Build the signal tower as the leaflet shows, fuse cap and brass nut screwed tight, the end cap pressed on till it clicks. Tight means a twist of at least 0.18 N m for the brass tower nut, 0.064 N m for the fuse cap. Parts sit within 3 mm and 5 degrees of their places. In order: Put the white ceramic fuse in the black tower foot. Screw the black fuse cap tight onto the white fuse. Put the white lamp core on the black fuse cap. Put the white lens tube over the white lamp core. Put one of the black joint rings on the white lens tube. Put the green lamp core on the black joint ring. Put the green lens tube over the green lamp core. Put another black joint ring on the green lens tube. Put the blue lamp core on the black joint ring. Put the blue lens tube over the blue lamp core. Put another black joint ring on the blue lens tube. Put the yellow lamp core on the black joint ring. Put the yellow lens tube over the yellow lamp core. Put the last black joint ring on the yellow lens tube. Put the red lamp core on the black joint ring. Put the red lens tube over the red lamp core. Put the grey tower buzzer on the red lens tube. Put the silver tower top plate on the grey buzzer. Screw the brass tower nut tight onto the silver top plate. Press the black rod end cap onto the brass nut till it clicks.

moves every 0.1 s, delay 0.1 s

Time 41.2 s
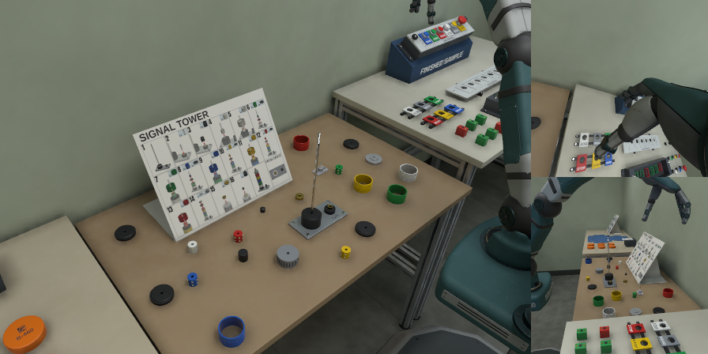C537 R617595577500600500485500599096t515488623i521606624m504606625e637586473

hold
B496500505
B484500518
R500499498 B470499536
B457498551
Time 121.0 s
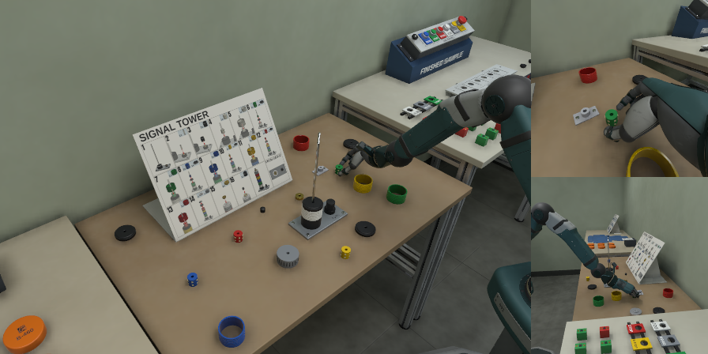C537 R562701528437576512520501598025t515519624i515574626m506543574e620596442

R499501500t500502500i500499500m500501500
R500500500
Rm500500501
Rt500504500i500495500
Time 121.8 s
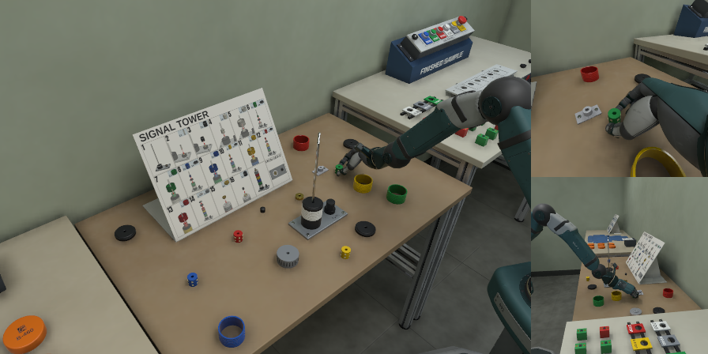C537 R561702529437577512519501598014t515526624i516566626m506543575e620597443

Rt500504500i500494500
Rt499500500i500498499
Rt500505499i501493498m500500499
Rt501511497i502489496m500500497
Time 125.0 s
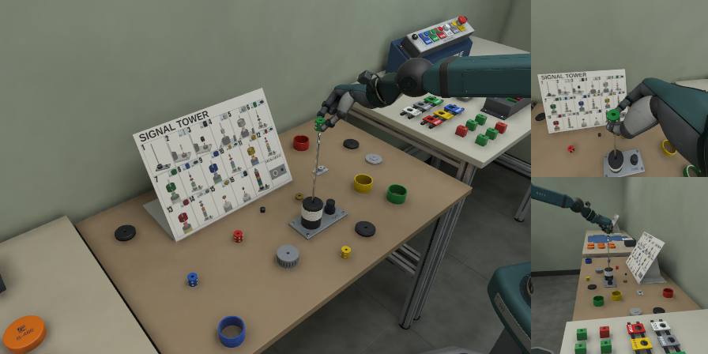C537 R533626469437577487480500598010t515528624i516561626m507545563e643571394

hold
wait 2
R500501501
R500502501
R500503500
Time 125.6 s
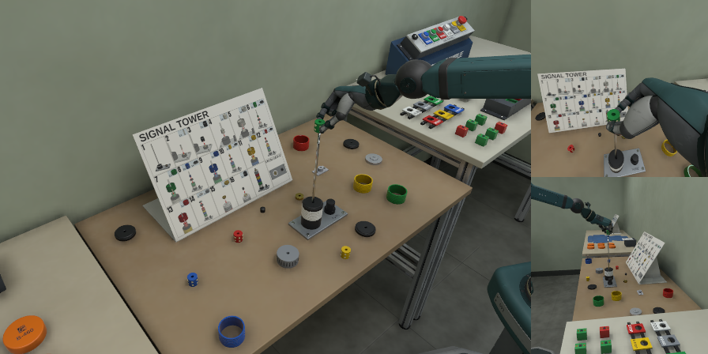C537 R533626469437577487480500598010t515528624i516561626m507545563e643571394

R501504500
R501505499
R500505500
R500505500
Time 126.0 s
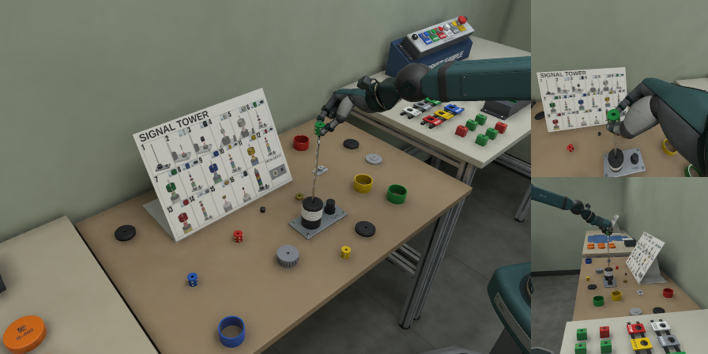C537 R533628469437577487480500598010t515528624i516561626m507545563e643571394

R500505500
R500505500
R500505500
hold
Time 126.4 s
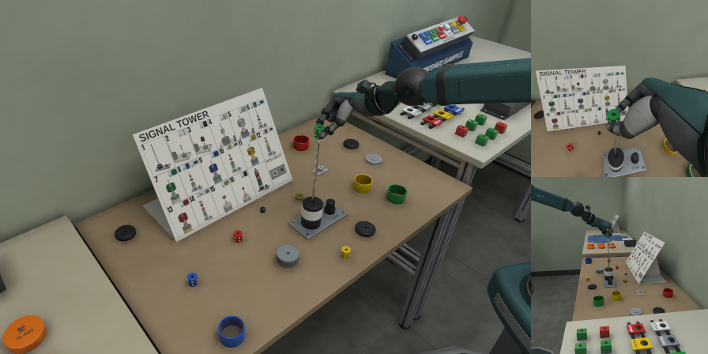C537 R533630469437577487480500598010t515528624i516561626m507545563e642571395

hold
hold
R500508501
R500518501
R500528501
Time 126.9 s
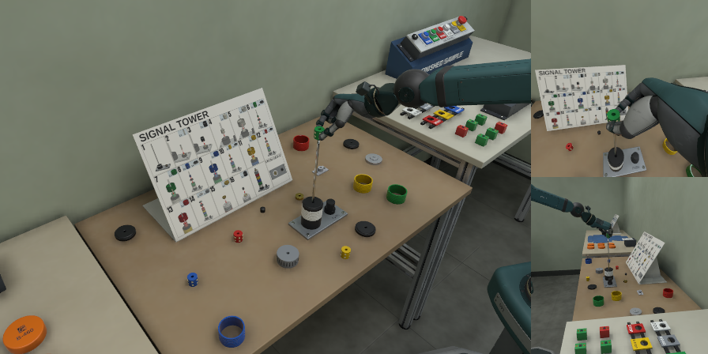C537 R533633469437577487480500598010t515528624i516561626m507545563e641571396

R500536500
R500544500
R500549500
R500550499
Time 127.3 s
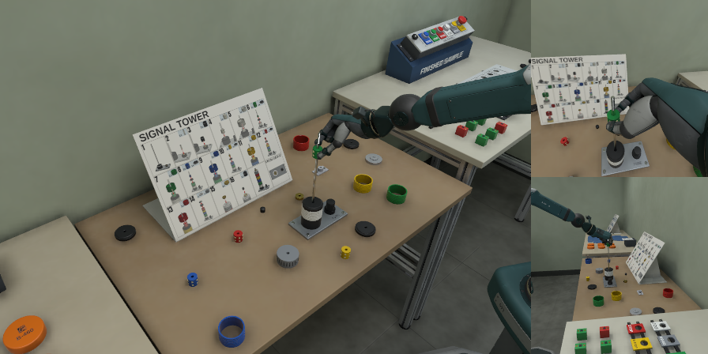C537 R533647469437577487480500598010t516528624i516561626m507545563e638572398

R500550499
R501546500
R501541501
R500533502
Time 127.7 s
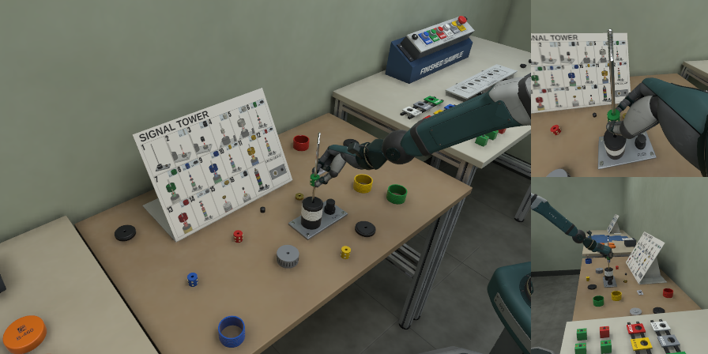C537 R533670469437577487480500598010t516528624i516561626m507545563e627576407

R500526501
R500519501
R500513501
R500506501
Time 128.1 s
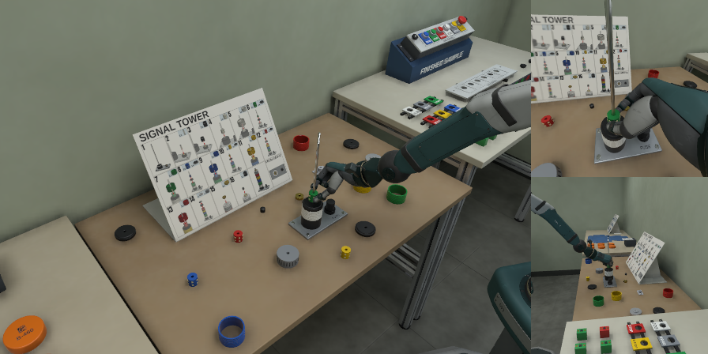C537 R533680469437577487480500598010t516528624i516561626m507545563e622578410

hold
hold
R501500501t501508498i501493498
R502500501t499500500i500499500
